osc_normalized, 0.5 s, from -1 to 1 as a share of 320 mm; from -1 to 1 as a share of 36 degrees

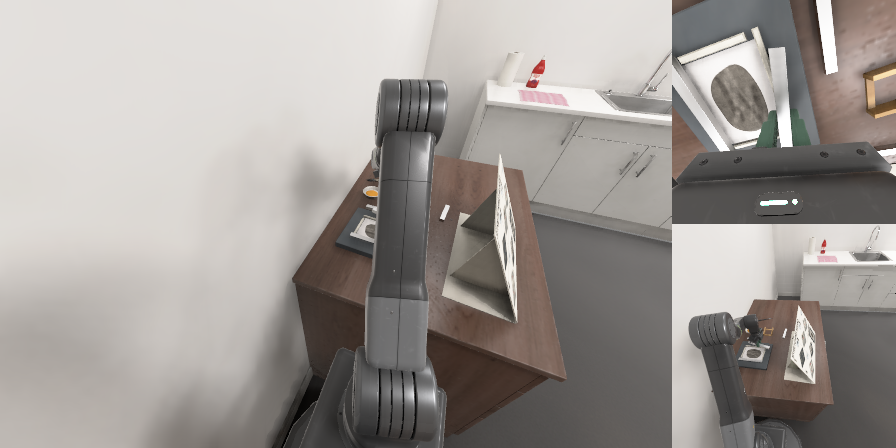R 633 106 62, 0 0 -100, 96 -26 0, 16. Base. Head 22 42. Camera -90 32 660, 69 28 -67, 38 -93 0

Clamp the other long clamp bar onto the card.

[-0.001, 0.080, -0.026, -0.007, 0.006, 0.284, 0.99, 0.000, 0.000, 0.000, 0.000, 0.000]
